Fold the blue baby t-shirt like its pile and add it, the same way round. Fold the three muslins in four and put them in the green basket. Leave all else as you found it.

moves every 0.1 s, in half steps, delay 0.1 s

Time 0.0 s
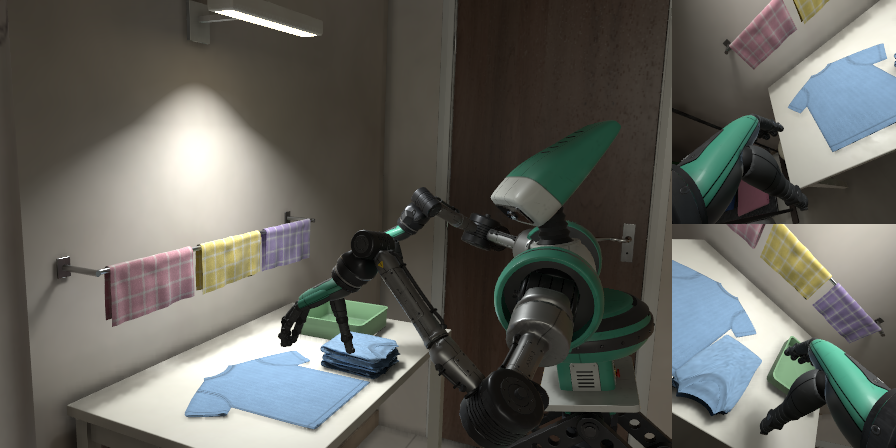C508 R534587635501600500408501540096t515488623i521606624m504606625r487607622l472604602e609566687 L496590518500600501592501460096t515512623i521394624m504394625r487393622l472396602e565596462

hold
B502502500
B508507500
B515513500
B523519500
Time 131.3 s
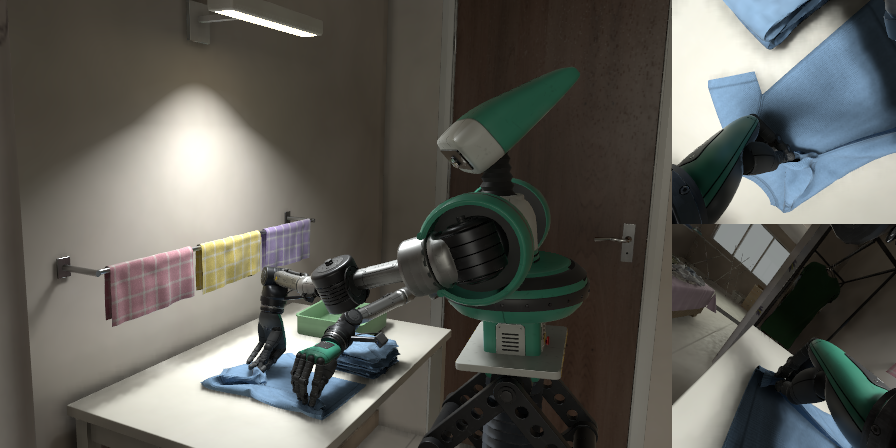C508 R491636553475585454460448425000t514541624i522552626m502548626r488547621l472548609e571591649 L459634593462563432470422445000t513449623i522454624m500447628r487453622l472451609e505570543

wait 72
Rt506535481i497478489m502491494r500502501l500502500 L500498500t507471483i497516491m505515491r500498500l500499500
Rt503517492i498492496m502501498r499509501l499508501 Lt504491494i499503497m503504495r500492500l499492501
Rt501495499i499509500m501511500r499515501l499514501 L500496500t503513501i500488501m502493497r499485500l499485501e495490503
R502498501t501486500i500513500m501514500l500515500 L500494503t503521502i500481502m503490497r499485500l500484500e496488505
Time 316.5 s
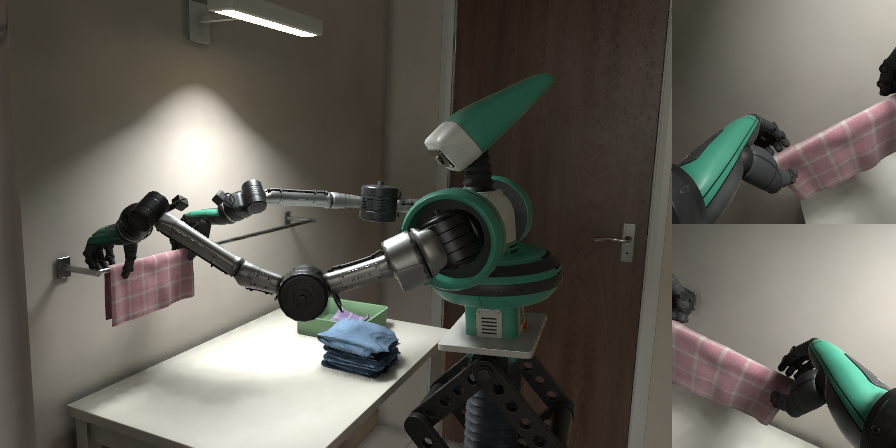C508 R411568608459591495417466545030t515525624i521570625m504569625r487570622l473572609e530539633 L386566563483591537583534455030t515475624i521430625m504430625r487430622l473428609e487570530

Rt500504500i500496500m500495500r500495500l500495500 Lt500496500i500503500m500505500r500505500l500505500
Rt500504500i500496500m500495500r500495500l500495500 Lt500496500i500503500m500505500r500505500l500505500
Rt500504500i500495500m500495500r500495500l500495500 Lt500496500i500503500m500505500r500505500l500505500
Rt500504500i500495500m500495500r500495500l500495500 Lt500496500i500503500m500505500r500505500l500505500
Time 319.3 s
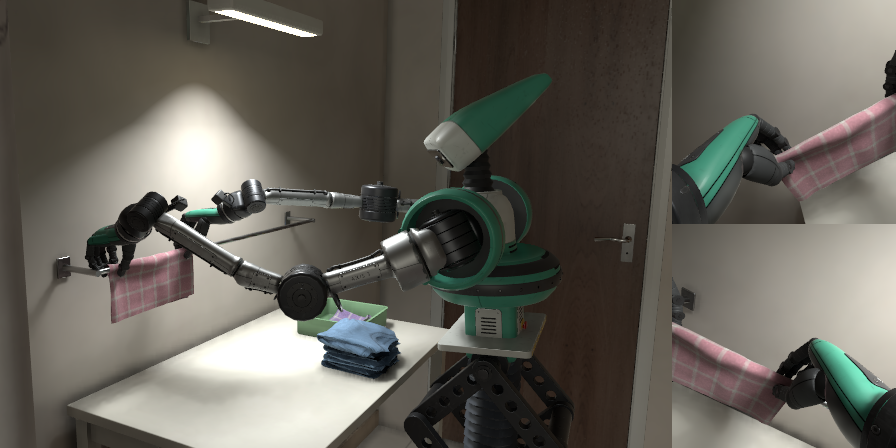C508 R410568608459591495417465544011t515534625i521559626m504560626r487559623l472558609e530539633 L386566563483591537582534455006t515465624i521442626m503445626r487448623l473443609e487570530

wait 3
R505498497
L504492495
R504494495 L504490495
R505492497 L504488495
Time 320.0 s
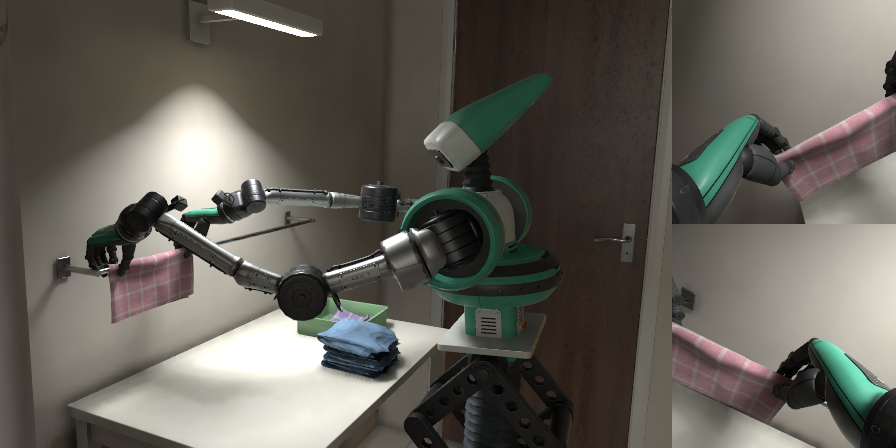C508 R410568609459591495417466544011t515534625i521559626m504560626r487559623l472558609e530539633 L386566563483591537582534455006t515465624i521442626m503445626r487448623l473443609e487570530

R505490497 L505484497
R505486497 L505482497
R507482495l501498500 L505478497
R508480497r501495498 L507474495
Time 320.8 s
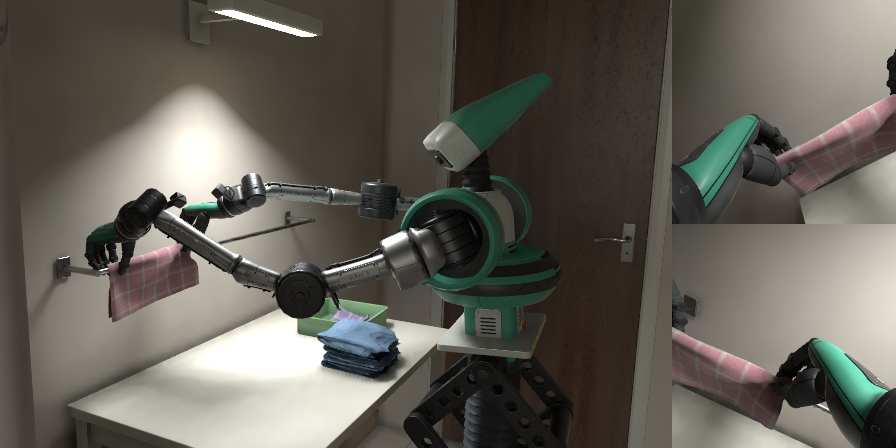C508 R410564608459591494417465544000t515539624i520553624m505555625r488554621l473555609e530537633 L386565563484591537583533455010t515468625i521442625m503443627r487446624l472444609e487569530

R507484498l500499500 L505476497
R503484500 L503486500t501491496i500503499m500502499
L500490500t500495498i500501500
Rl500499500 L500496500t500497499m500501500
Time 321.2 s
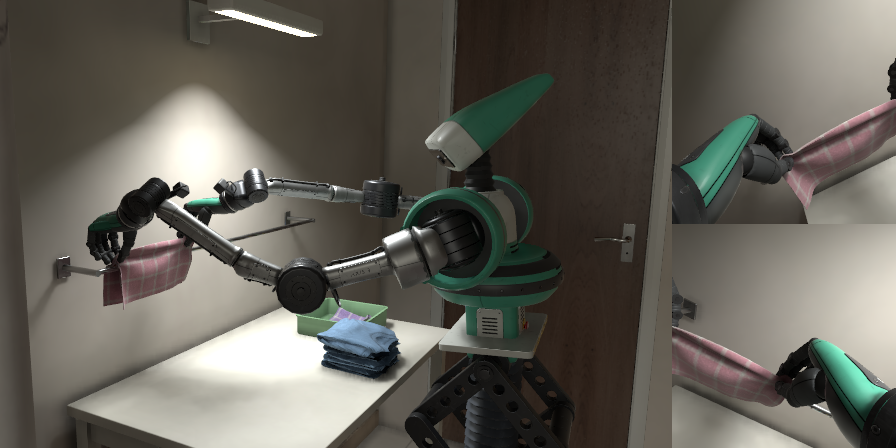C508 R412561607459591495417465544000t514540623i520554624m505553624r488554621l473554609e530536633 L387559562482591537583534455000t515460623i521447624m504449625r488452621l473444609e486567529

Li500501500
hold
Rl500499499
Lt500496499
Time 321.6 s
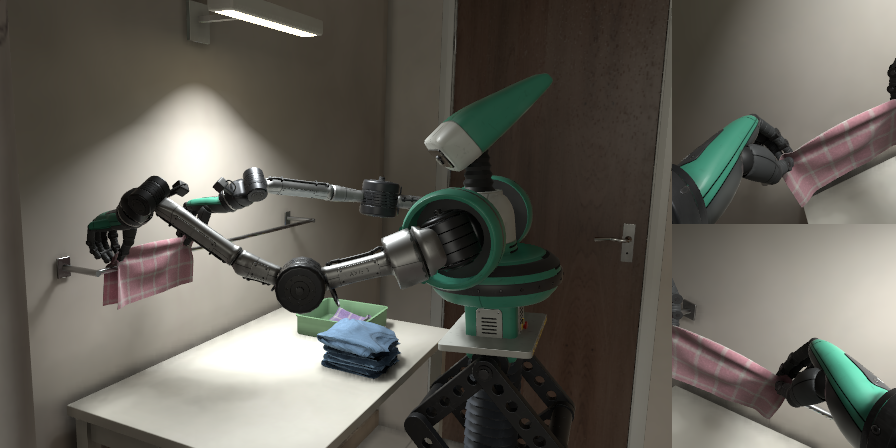C508 R411561608459591495417466545000t514540623i520554624m505553624r488554621l473553609e530536633 L387559562483591537583534455000t515461623i521446625m504449625r488452621l473444609e486567529

R500498500
Rl499501500
hold
Li500502500
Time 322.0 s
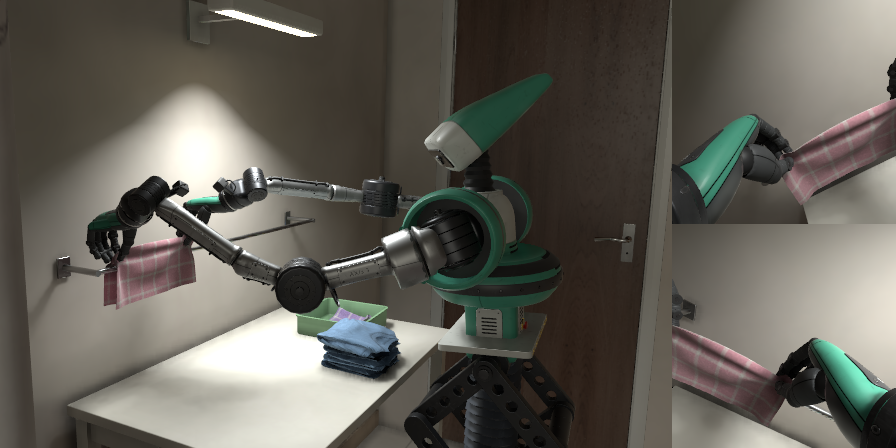C508 R411561608459591495417466545000t514540623i520554624m505553624r488554621l473553609e530536633 L387559562483591537583534455000t515460623i521446625m504449625r488452621l473444609e486567529

hold
hold
Lt500496499i500503499
hold
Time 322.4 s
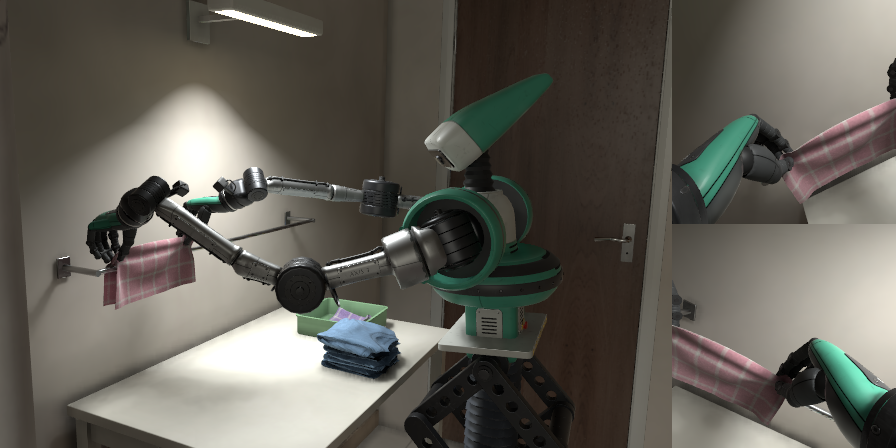C508 R411561608459591495417465545000t514540623i520554624m505553624r488554621l472554609e530536633 L387559562483591537583534455000t515460624i521446625m504449625r488452621l473444609e486567529

hold
Lm500502499
hold
hold
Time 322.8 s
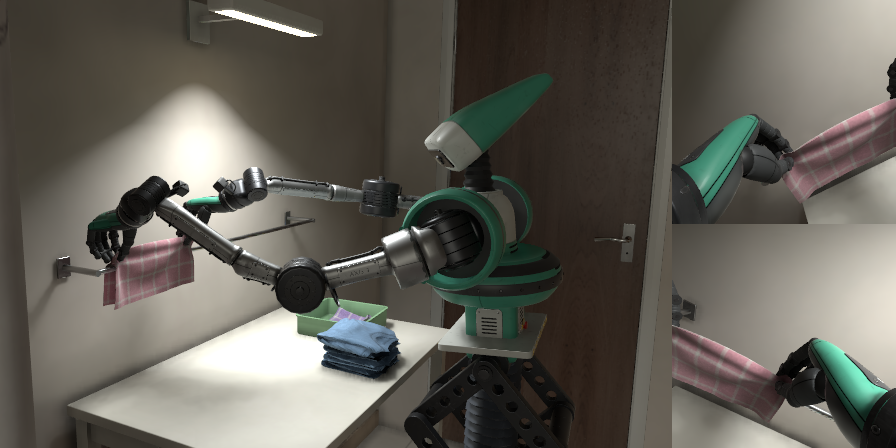C508 R411561608459591495417465545000t514540623i520554624m505553624r488554621l472554609e530536633 L387559562483591537583534455000t515460624i521446625m504449625r488452621l473444609e486567529

hold
Lt500495499
hold
hold
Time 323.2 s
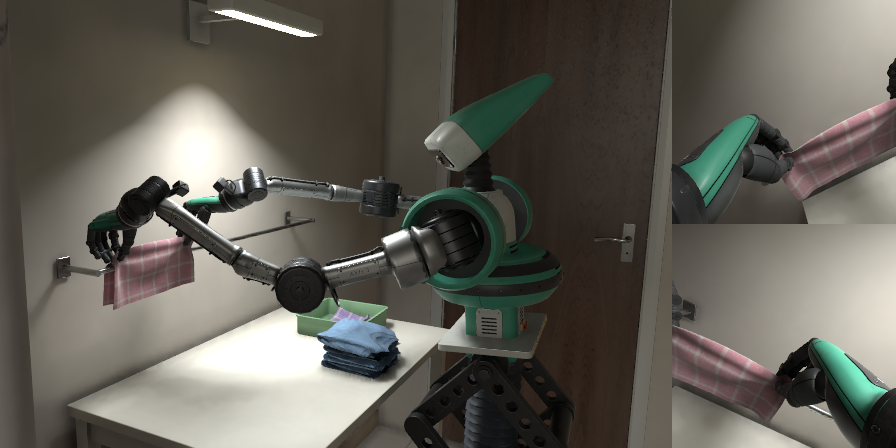C508 R411561608459591495417466545000t514540623i520554624m505553624r488554621l472554609e530536633 L387559562483591537583534455000t515460624i521446625m504449625r488452621l473444609e486567529

hold
hold
R501488498 L501488498i499504499
R501478498t503521491i500489496m500496498r500498499 L501478498t501491497i499506498m501503499
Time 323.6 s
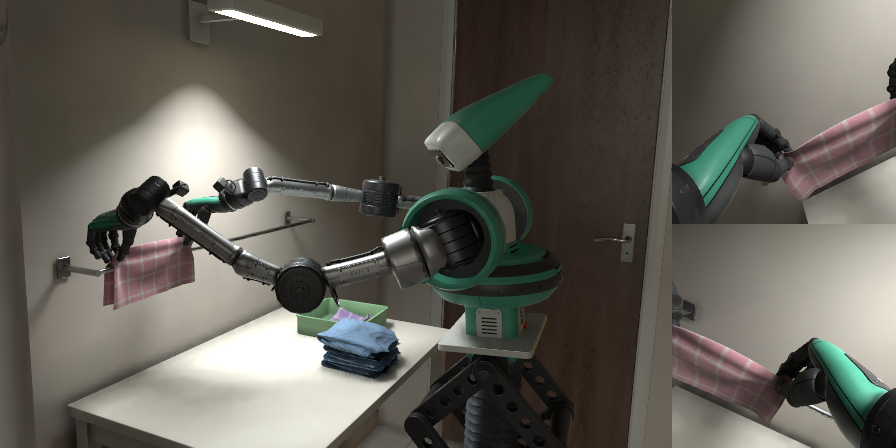C508 R411560608459591495417466545000t514540623i520554624m505553624r488554621l472554609e530536633 L387558562483591537583534455000t515460624i521446625m504449625r488452621l473444609e486566529

R504470498t505532482i499483492m500493496r500497499l500499500 L503472497t501485494i499509497m501505498l500501500
R504470498t506533481i499482491m500492496r500497499 L504470498t502483493i499510496r500501499
R507468498i497482491 L507468498
R508468497t505531482r500498500 L508468497
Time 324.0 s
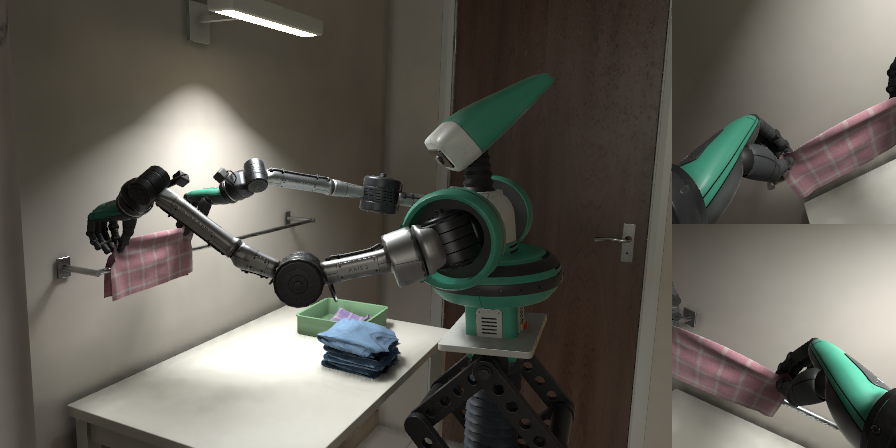C508 R412555607459591494417466545000t514544622i521554625m504553623r488551620l472553609e530534632 L388553562483591537583534455000t515460624i521446625m504449625r488453621l473445609e485564529

R511468496i500481491 L510470495l500501500
R512470495l500499500e506480511 L511472494
R518474495r500498499e506476521 L518476492e500498503
R525480493i500480491e505476528 L525478490
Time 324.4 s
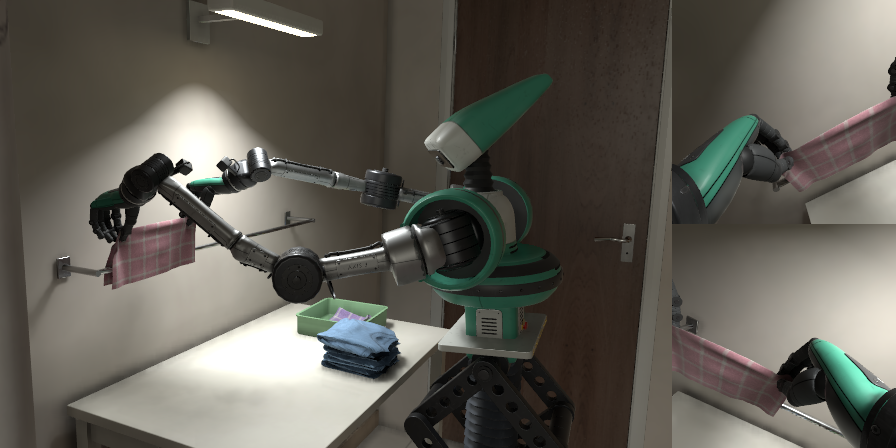C508 R415548606459591495417465545000t513544622i519554625m504553623r488549620l473552609e531529634 L390547561483591537583534455000t515460624i520446625m504449625r488453620l473446609e485562529

R536480489501500498500e508474533 L537478488499500502500t502482492m500506497l500501500
R546484484 L547484485497498500500t502478491i500513495m500507497
R554486484504502498500t506531482l500499500 L553488482497498500500t503474488i499515494m500508496
R554484484504502498500m501492497 L554484484496500502500t503471485i499517492m501509495r500501500l500501500
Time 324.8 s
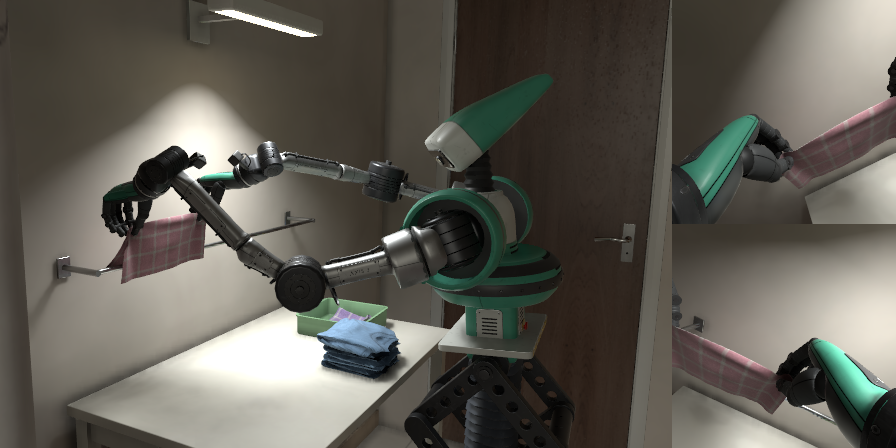C508 R422545603459591496417465545000t514544622i521554625m504553624r488548619l473552609e532526640 L398544558481591536583534456000t516459624i521446625m504450625r488453620l473447609e486566528

R553496485504502495500 L554496486496500502500t504468482i498519491m501510495
R550506488 L552506489t505465480i498521490r500502499l500502499
R549522492504500495500t506532482m501491496 L549522495496498499500m501509495
R547540498504502495500 L548540500t503465480e526548504
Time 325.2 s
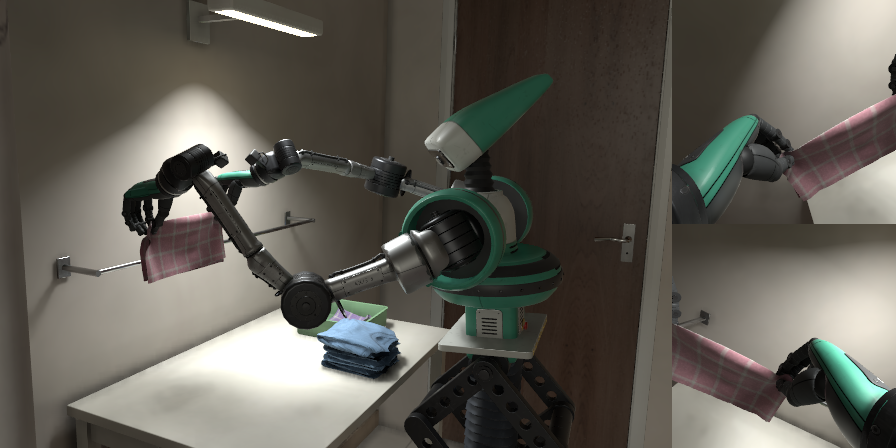C508 R434546600461592499417465545000t515544622i521554625m504553624r488548619l473551609e535524649 L410544555479592533583535456000t517458624i523446626m504453624r488455619l473449608e490575525

R547554504502502494500 L547556504494500498500e534558513
R546564505502502494500e504526535 L547564507493500499500e539562513
R542570507502500494500 L545572510m500509495
R537570509504500495500 L539572510496500499500
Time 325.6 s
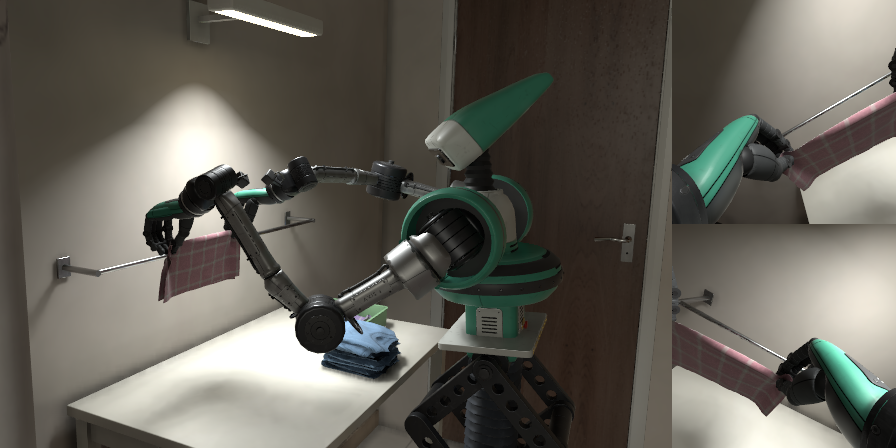C508 R443557601464593501417467545000t515544623i522554625m505553624r488548619l473551609e536526654 L419555556479593529583533455000t517458624i523446626m505452624r488455619l473449608e495585527

R532568509504502495500 L533570510496500499500
R526564507 L527566508496498499500t504465480
R522560506501502496500e502518513 L523562507496498499500t503467482i497520490m502507496
R520558507e504516514 L522560508496500499500t502474488i497516493m502505498r500499501l500499501
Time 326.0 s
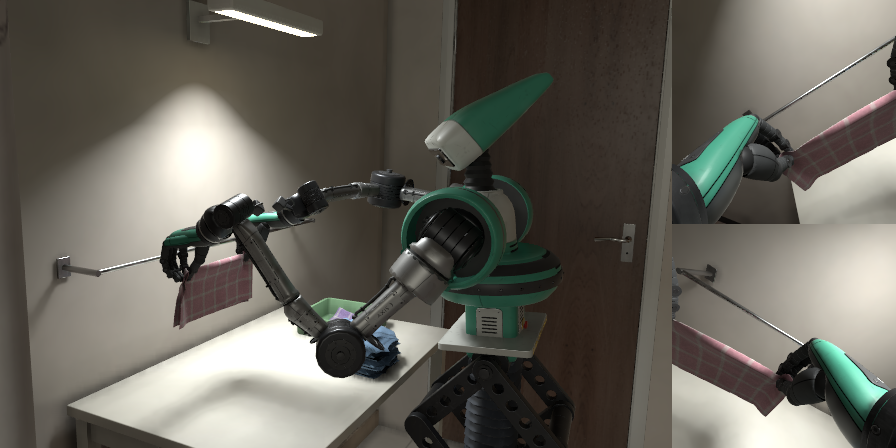C508 R449571603466594503417468545000t515544623i522554625m505553624r488548619l473551609e536533659 L425569557479594527584532455000t517458624i522446626m502453624r488455619l473449608e505596526

R519558509503500497500 L519558509496500499500t501482493i498512496m502503499r500498501
R518558507503500497500 L518556507t501484494i499512496
R515556508503502497500 L516556506497500500500t501483493
R513554506 L514554505497500500500
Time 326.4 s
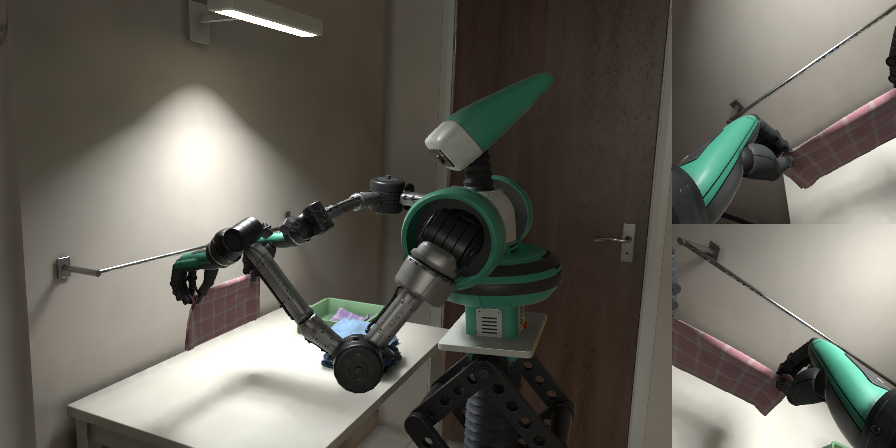C508 R453583604468595504416469545000t515544623i522554625m505553624r488548619l473551609e537537662 L429582559479595524584530455000t516459624i521446626m504452625r488454620l473448609e514604526

R510550506501500498500e500516503 L512550505
R508548507501500498500 L510548506497500500500
R508544507501500498500 L508544507
R508542507 L506542505
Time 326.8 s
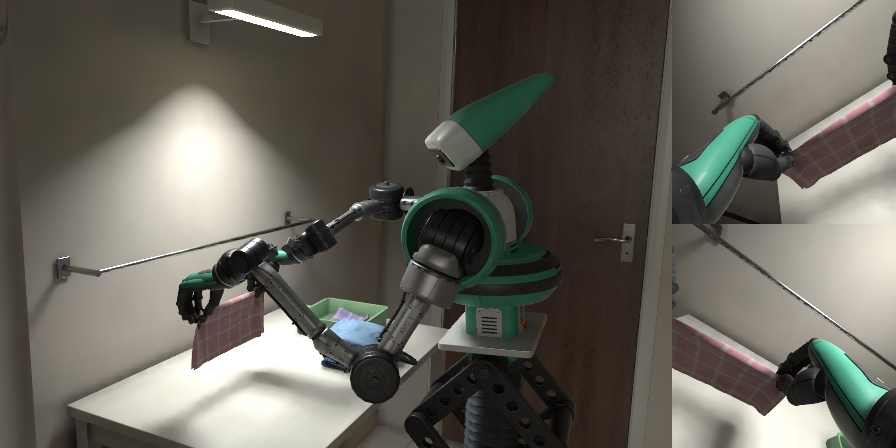C508 R455594605469595506416470545000t515544622i522554625m505553624r488548619l473551609e537541663 L431592560479595522584530454000t516459624i520446626m504452625r488453620l473448609e522609526

R503536505501500498500 L505538504e524510491
R502532504 L503532503e520508489
R502518501 L502518501e512504492
R502504501
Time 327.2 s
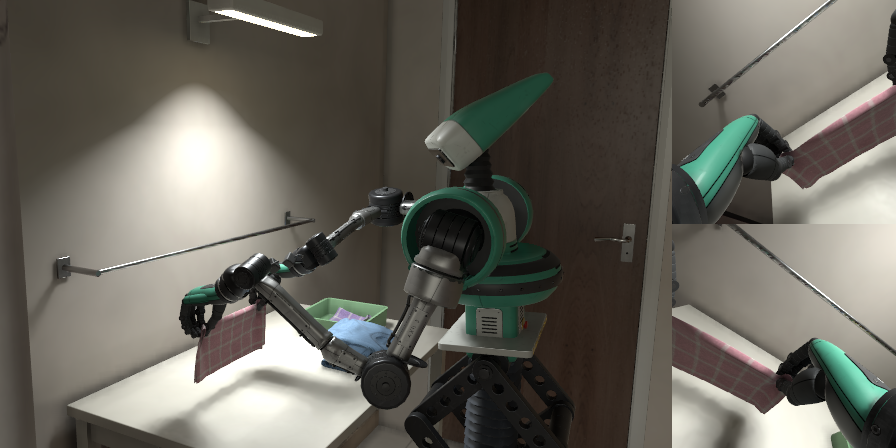C508 R456602606470595506416470545000t515544622i522554625m505553624r488548619l473551609e537545663 L432600561479595522584530454000t516459624i520446626m504452625r488453620l473448609e528611524

hold
hold
hold
hold
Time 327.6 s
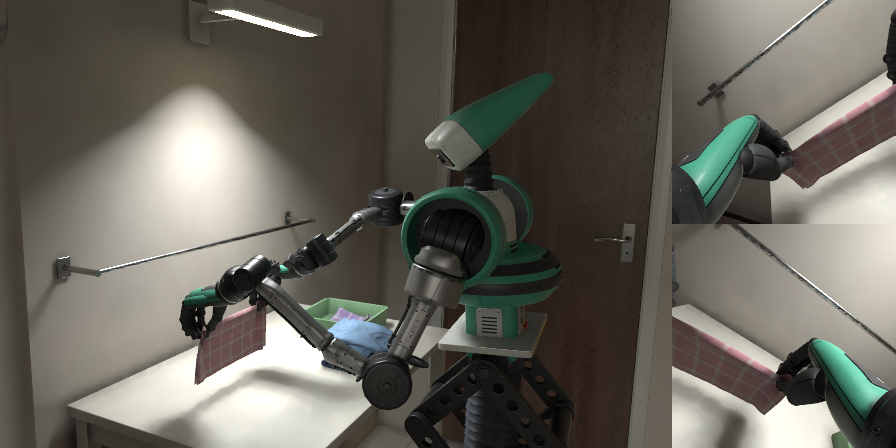C508 R456602607470595506416470545000t515544622i522554625m505553624r488548619l473551609e537545663 L432600561479595522584530454000t516459624i520446626m504452625r488453620l473448609e528611524

hold
R500508500 L501508498
R503516500 L501516498
R504522498 L503522500
R504524498 L504524498499498502500
R505526497502500501500 L507526495e520508489
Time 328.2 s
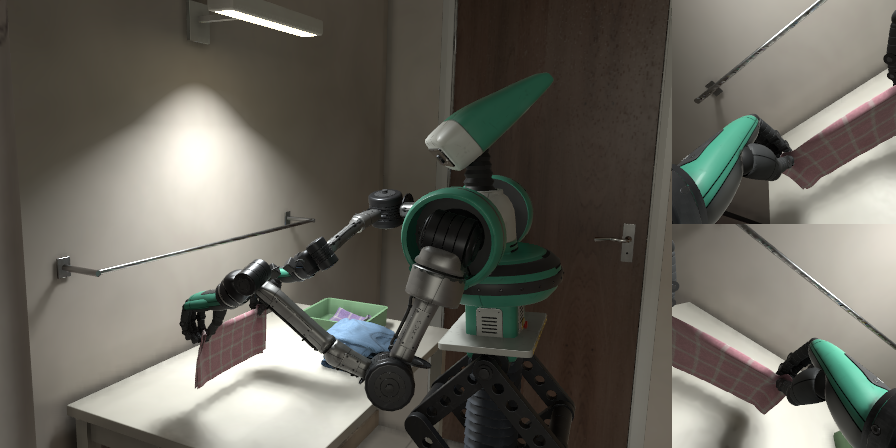C508 R456605606470595506416470545000t515544622i522554625m505553624r488548619l473551609e537548662 L432603561479595522584530454000t516459624i520446626m504452625r488453620l473448609e530612524

R508526497 L508526497e523506480
R510528495 L510528495502500501500e526506480
R512526495500500503500 L512528492e528504477
R518528492 L518526489500500503500e533506478
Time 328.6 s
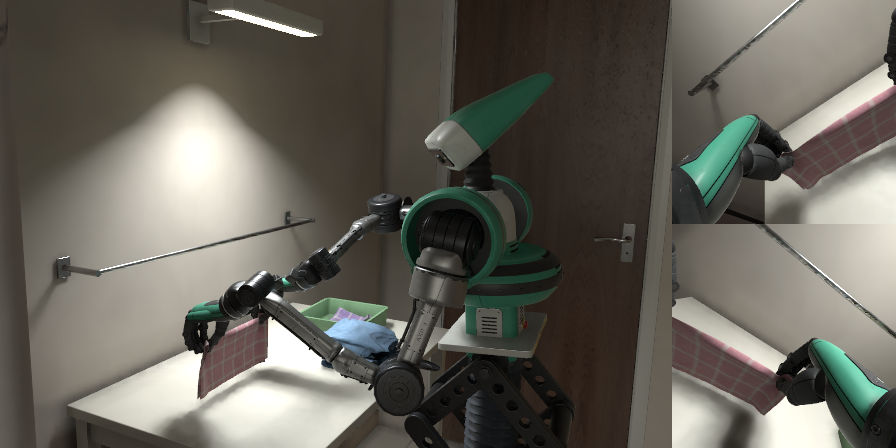C508 R458610606469595507416469545000t515544622i522554625m505553624r488548619l473551609e537550662 L433608560478595522584530455000t516459624i520446626m504452625r488453620l473448609e534613521

R523524488502500504500 L523524488502502504500
R533524484e497508492 L533522484502500504500
R541522480503500505500 L541522477503500503500t501480492i500513495m501505498
R545520479503500505500 L545522476503500505500t501482493i500512495m500504498
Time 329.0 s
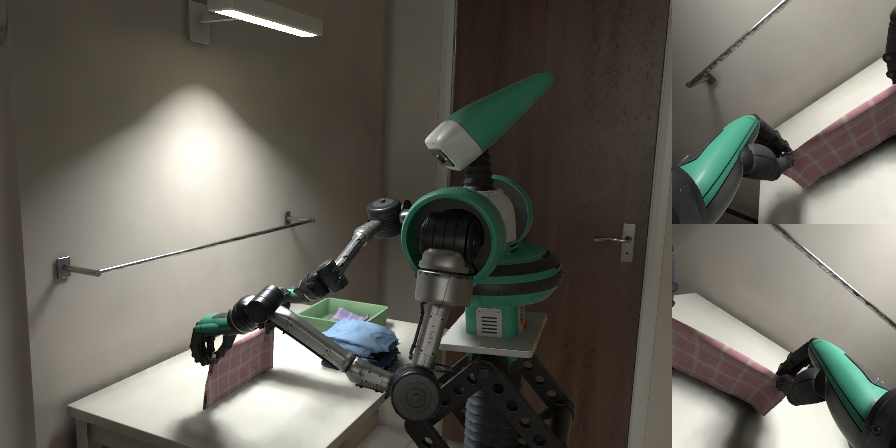C508 R462616603467594507417467545000t515544623i522554625m505553624r488548619l473551609e537553661 L438614558476594523583533455000t516459624i520446626m504452625r488453620l473448609e542615517

R547524477503500505500 L546524474503500505500t501480492i499513495
R545528479 L544528477502500504500t501477490i498515494m500506497l500501500
R542534479503500505500e496518480 L540532479502500504500t501473487i498518493m501507497r500501500
R538536480503500505500 L537536479503500505500t502469484i498520491m502508496
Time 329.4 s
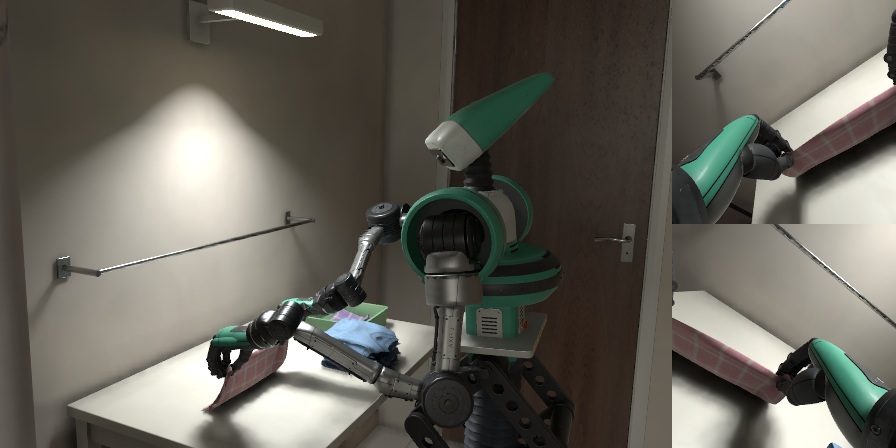C508 R473621598463592509418463544000t515544623i522554625m505553624r488548619l473551609e536557658 L448620552472593525582537456000t517458624i521446626m503453625r488453620l473448609e559616515

R536536481503500505500 L537536479503500505500t503466481i499522490m502509495r500502499l500501499
R534536482503500503500 L536536481502500504500t504462478i498524488m501510494
R533532484503500503500 L533532484502500504500t502465481i496522490m500510495e550488485
R530528487502500504500e505532486 L530528484502500504500t502472487i498518492m500507496r500500501l499499500e544486483
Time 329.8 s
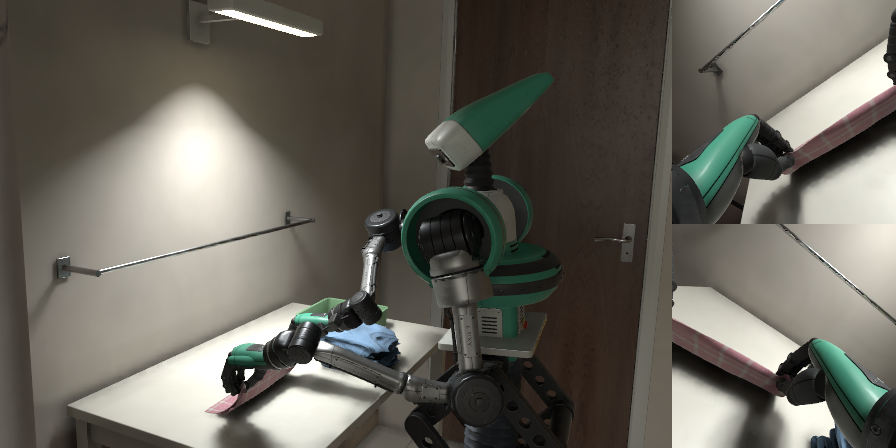C508 R479628594460591511419459543000t515544623i522554625m505553624r488548619l473551609e536561655 L455626549469591527581541457000t517459624i521446626m505453625r488455620l473450608e569614514

R527526487502500504500e509540489 L527526484502502504500t500479491i498514494m500505497r500499501e539482470
R525524487e511538491 L525522487t500480492i498514495e533478462
R523520488503500503500e511536491 L523520488502500501500t500479491m500506497e529480467
R522516490e511534494 L520516489502500501500t501475489i499517493m501507497e525482474
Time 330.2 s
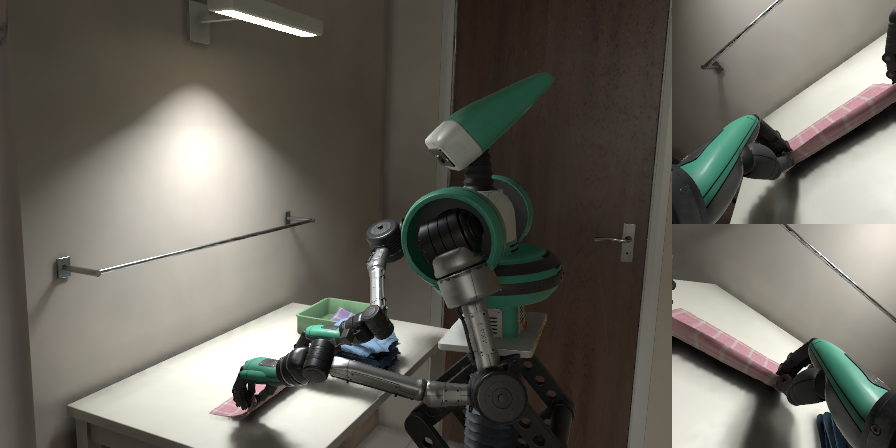C508 R485634591458590513420457543000t515544623i522554625m505553624r488548619l473551609e537568652 L460632546466590528579543457000t517459624i521446626m504453625r488455620l473449608e577611508

R518514492500500503500e511532496 L519516490502500501500t500480492i499513495m501505498l500499501e522484474
R514512493500500503500e511526496 L515512492500500503500i498513495e517482472
R512510495e510522495 L512510492e514484475
R508506497 Ll500501500e508490485
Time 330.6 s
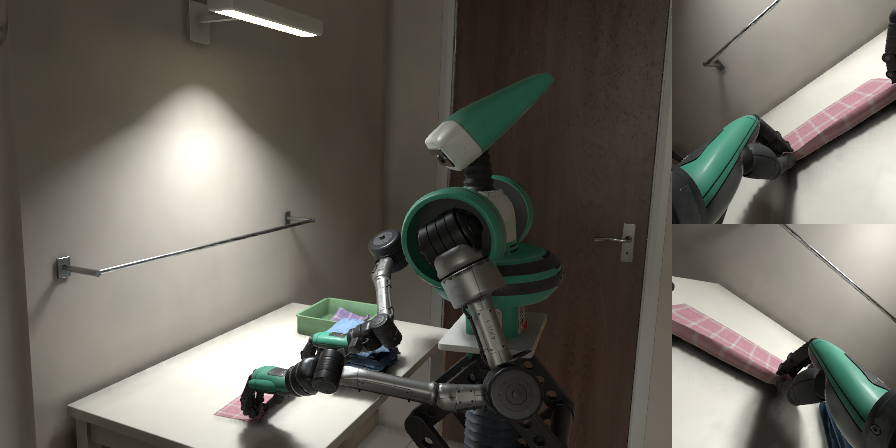C508 R489637589456589513421455542000t515544623i522554625m505553624r488548619l473551609e540576651 L464635543465589529578545457000t517459625i522446627m505453625r488454620l473448609e582606501

Lt500478491i499515494m500506497
L500500500
Lt501474488i498517493m500507496l500501500
Lt499480492i497513495m500505497
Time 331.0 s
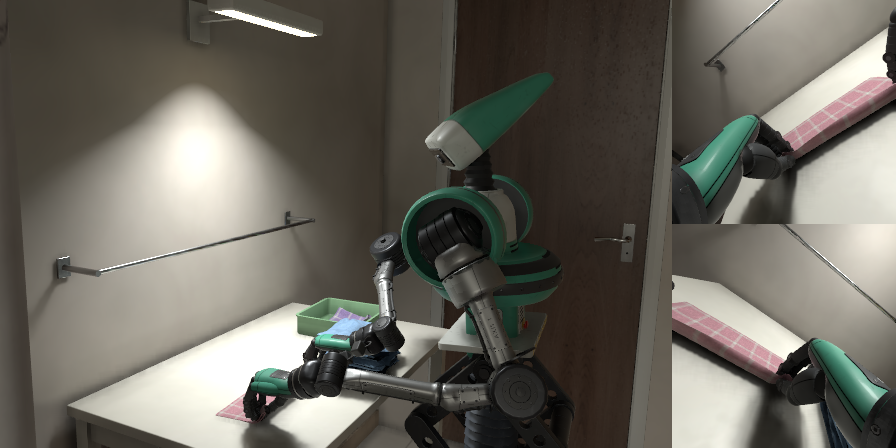C508 R489637589456589514421455542000t515544623i522554625m505553624r488548619l473551609e540576651 L465636543465589529578545457000t518459625i523447626m504453626r488454620l473449609e582606500

hold
Ll500501500
hold
Rt505531482m500491496
Rt504520489i498488494m500497497r500505502l499505501 Lt499489495i498506497m500498499r499494501l499495500
Rt501498499i499504499m500508500r500513502l499512501 L501500498t498505499i498493499m500485501r499486502l498488501
R503500500t501482502i500514500m500516501r500517502l500515501 Lt498516500i499485500m500481501r499482501l499480500
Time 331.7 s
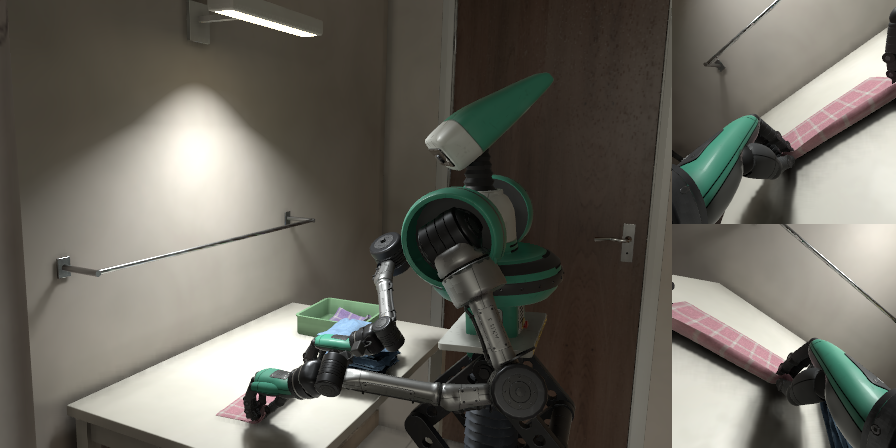C508 R489637589456589513421455542000t514544623i521554625m504553624r488549620l472552609e540576651 L465636543465589529578545457000t517459625i522446627m504453625r488453621l472449609e582606500

Rt501478503i500515501m500516502l500513500 Lt498519500i499483500m501484500r500481501l501484500
Rt500481502i500512501r500510500 Lt499514500i500489499m501489499r501488500l501491499
Rt500493500i500504500m500503500r500507500l500506499 Lt499505500i500497499l501496499
L502500501t500504500m500497500l500498500
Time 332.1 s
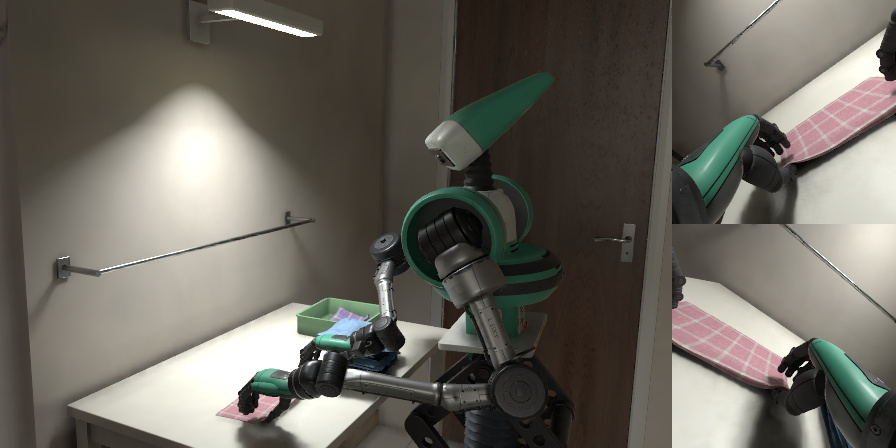C508 R490637589456589514421455542029t515526624i521570626m504570625r488566621l472568610e540576651 L465636543465589529578545457027t515474624i521430626m504433625r487431622l472429609e582606500

Rt499497500 Lt500503501
Rl500501500 Lt500504501
Rt499497501
R501500498 L501502498
R504500498 L504502498t500504501
R507500495 L507502495
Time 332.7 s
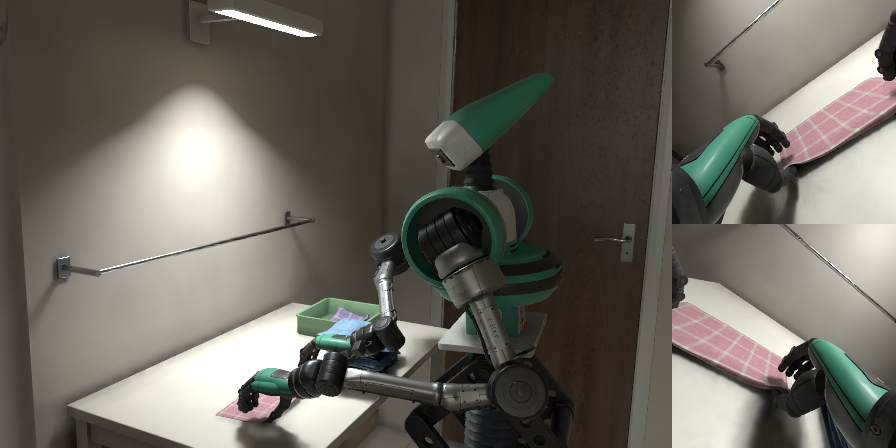C508 R490637589456589513421455542030t515525624i521570625m504570625r488571621l472572609e540576651 L465636543465589529578545457030t515475624i521430625m504430625r488430622l472427609e583605500

R510500495t500496500 L510500495t500505501
R512498492 L514498493
R514496491e507516498 L515498492t499506500
R515494489t500497501e511522499 L515496492t499505500e514484483
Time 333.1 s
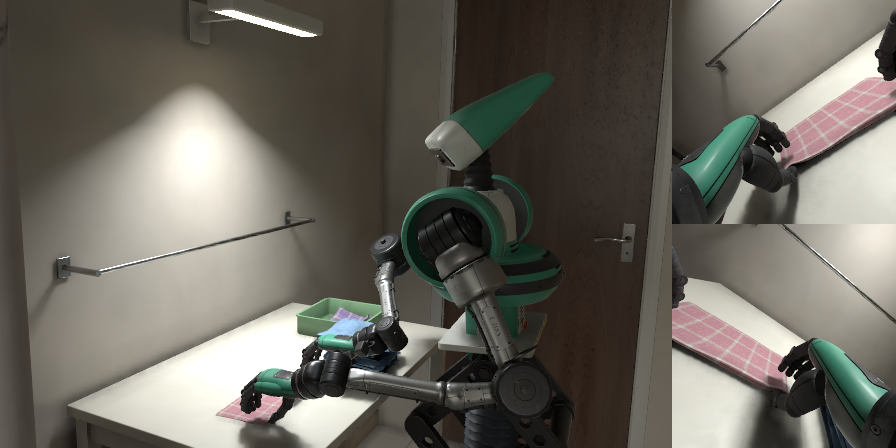C508 R492637588456589513421455542031t515524624i521570625m504570625r488571621l472572609e540577650 L467635542465589529578545457031t515476625i521430625m504430625r488430622l472427609e585604500

R515492492t500500501e510518498 L515494492e512480474
R512488492t500502500 L515488492e512478474
R512484492 L514482493t500498500e511482478
R512476489498500499500 L514474496500500497500t500496500e509486487
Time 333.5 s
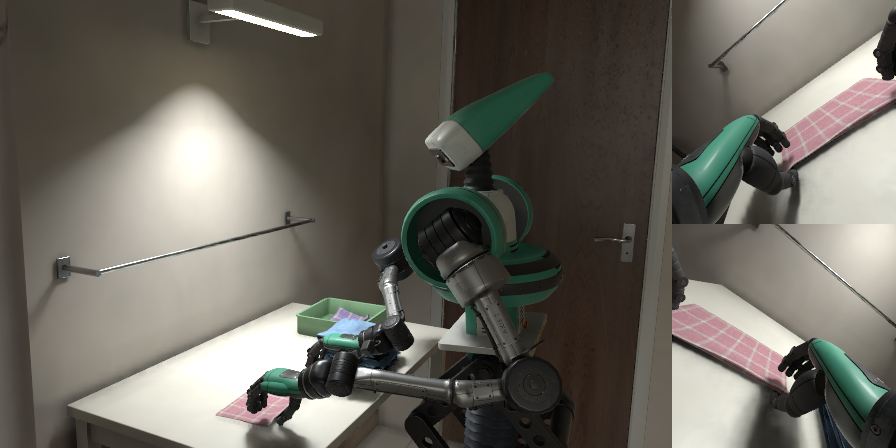C508 R495636586456589514421455542033t515522625i521570625m504570625r488571621l472572609e542580650 L471634540465589529579545457036t515480625i521430625m504430625r488430622l472427609e587601496

R511472491498500496500 L513472498
R505480494 L507480498
hold
hold
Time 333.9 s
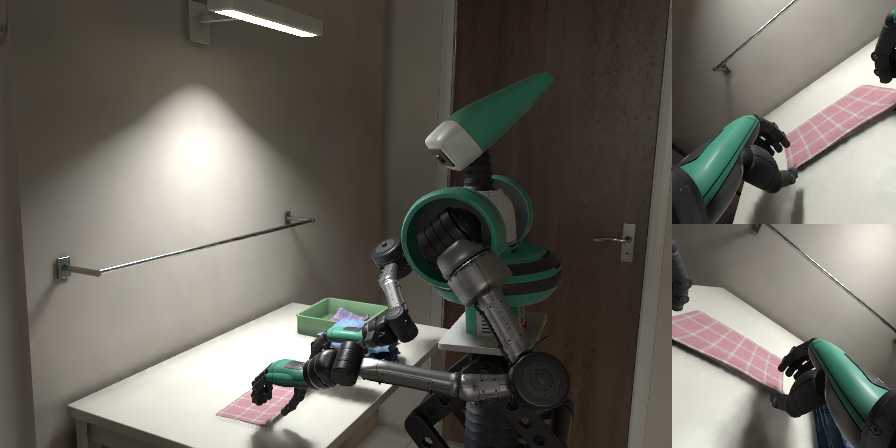C508 R497631584458590513421456542032t515523624i521570625m504570625r488571621l472572609e541579650 L473629539466590529579544457032t515477625i521430625m504430625r488430622l472427609e589599494

hold
hold
R497496500501496498500 L502496501497504500500
R493492502504492495500 L500492503493508502500
R492490503507488492500 L499492502493510502500
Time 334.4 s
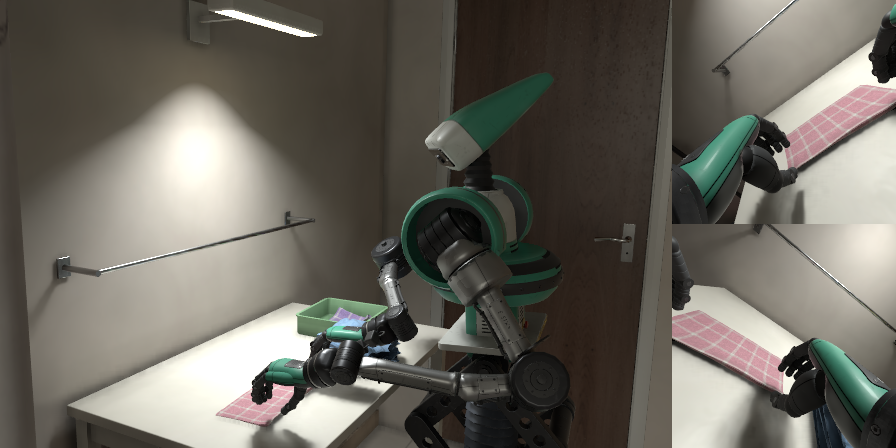C508 R496630584459590513419457540032t515523624i521570625m504570625r488571621l472572609e541578650 L473629540466590528578543454032t515477625i521430625m504430625r488430622l472427609e588598493

R490490502507486492500 L499492502492512501500
R489488504507486492500 L499492502490512502500
R487488502508484491500 L497490503489514504500
R486488504508482491500 L499490504489516504500
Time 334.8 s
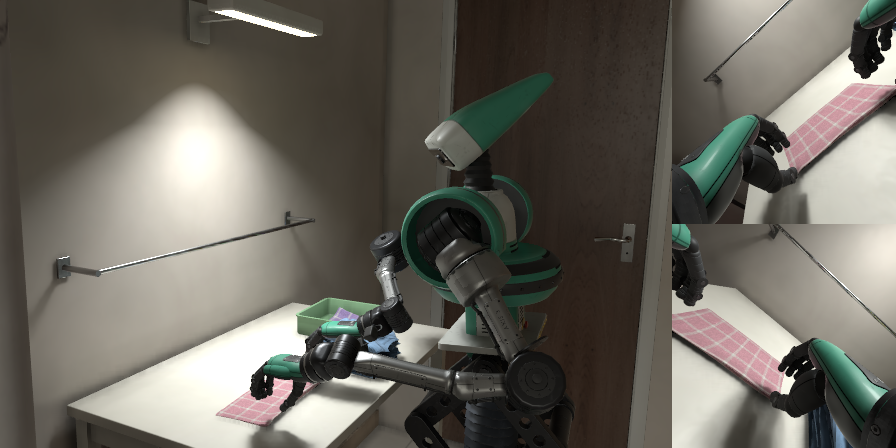C508 R494628584463592513413460528032t515523624i521570625m504570625r488571621l472572609e540574654 L473627540467591524572541444032t515477625i521430625m504430625r488430622l472427609e585597489

R485488502508482491500 L499490504489516504500
R483488501509482489500 L499490504489516504500e477486469
R483488501509480489500 L500490506490518502500
R482488503508478488500e496466520 L499490507490520502500
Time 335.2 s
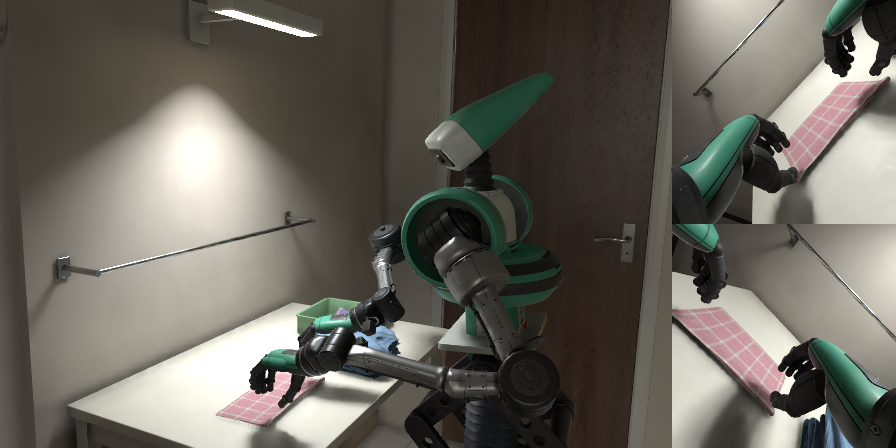C508 R491626585467593515408465516032t515523624i521570625m504570625r488571621l472572609e539570656 L473625541467592521565538434032t515477625i521430625m504430625r488430622l472427609e582595484

R482488500508476488500 L499490507489522504500
R480488501506476490500 L498492509486522504500
R479490500506476490500 L499494510487522502500
R479492500506474490500 L501492511490524502500
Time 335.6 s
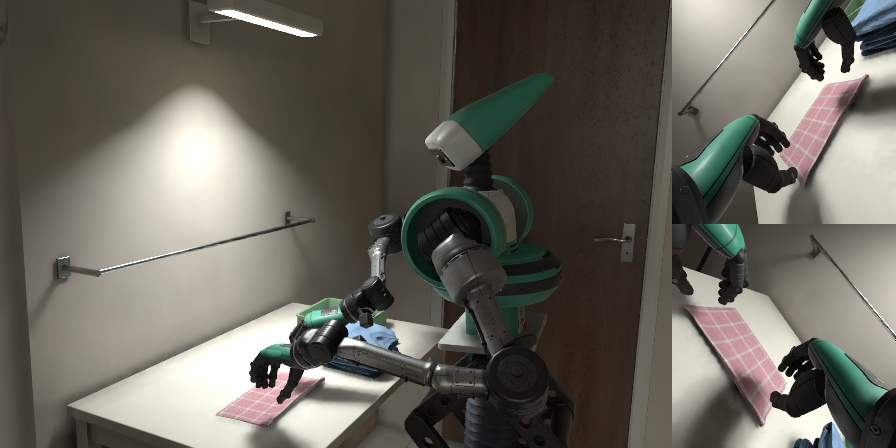C508 R487624585472595514404472498032t515523624i521570625m504570625r488571621l472572609e539564660 L473624542468593518553533422032t515477625i521430625m504430625r488430622l472427609e575592478

R477494499506474490500 L501492511490526502500
R476494500504474490500e501472517 L499494510489526504500
R477496499501472490500e503472518 L501498511489526504500
R474498499501470490500 L501500514490528502500
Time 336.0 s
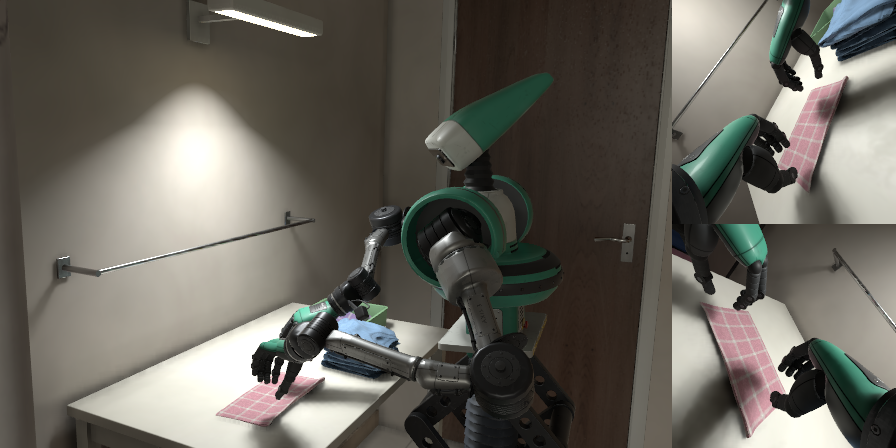C508 R482623585477596513404480479032t515523624i521570625m504570625r488571621l472572609e539559663 L473623544469594516537528411032t515477625i521430625m504430625r488430622l472427609e568590474

R471500496501470490500 L501500517490530499500
R468500494498468490500 L501500520490532499500
R465502491498466490500 L502502523490534499500
R464504490499464489500 L505502528492538501500
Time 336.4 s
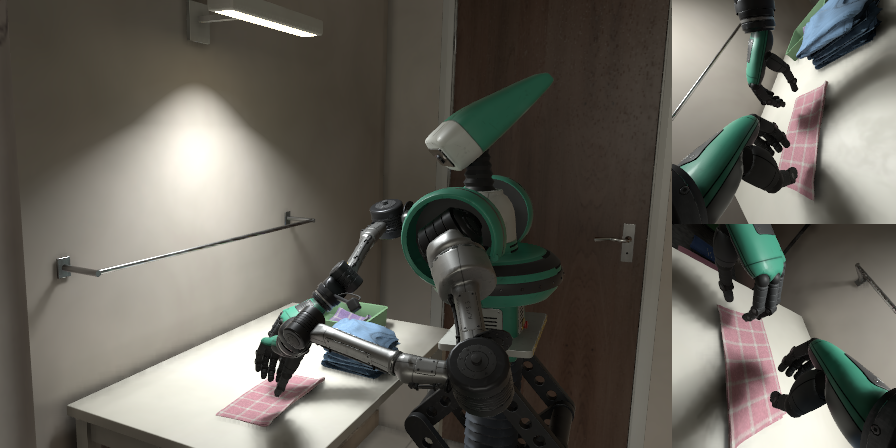C508 R476624583482598508412488454032t515523624i521570625m504570625r488571621l472572609e539553665 L473623549473595516513520403032t515477625i521430625m504430625r488430622l472427609e556586470

R462504486498462487500e487468481 L505502531492538501500
R462504486496464489500e484468473 L504504532492538501500
R462506486498466490500 L505506531490536499500
R462508486499468492500 L505506531491534498500
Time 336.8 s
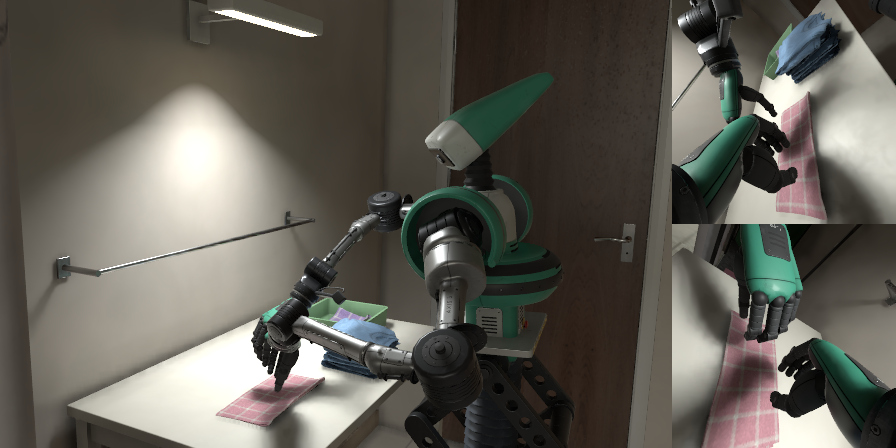C508 R468625580490599503426494433032t515523624i521570625m504570625r488571621l472572609e536547660 L475624555477596516486513402032t515476625i521430625m504430625r488430622l472427609e542582469

R463506484498468493500 L506506529493532499500
R471508485498472493500 L506506527493530499500
R476510485497476495500 L506508524494526500500
R482510487497478495500 L506508521496520499500
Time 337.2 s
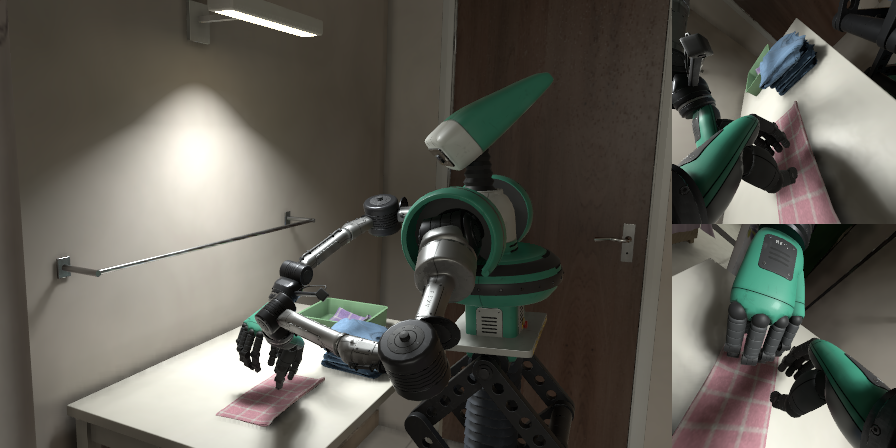C508 R461627577494600500441497420032t515523624i521570625m504570625r488571621l472572609e534552653 L476626561480597515465508407032t515476625i521430625m504430625r488430622l472427609e531580471

R488512489498482496500e500548476 L504508517496516499500
R492512491500486497500e501540477 L504510514497514500500
R495516493500490497500e503534481 L504514511498510499500
R498518493498492499500e502528483 L503516508500506500500
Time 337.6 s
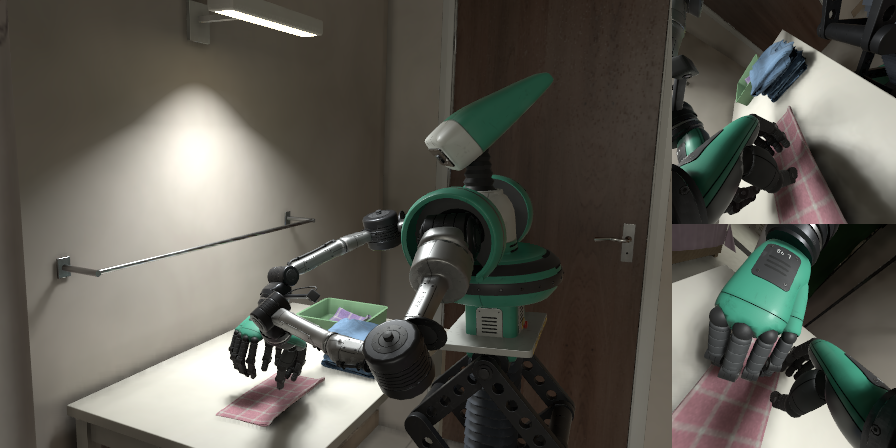C508 R459629575497600498449497414032t515523624i521570625m504570625r488571621l472572609e534559649 L477628563482597515456505410032t515476625i521430625m504430625r488430622l472427609e527581474

R498522493498494499500e503528484 L503520505500506500500
R498522496e503526484 L502520504
R500524497500498500500e505524486 L502522504498502499500
R498518499e505520488 L502518501
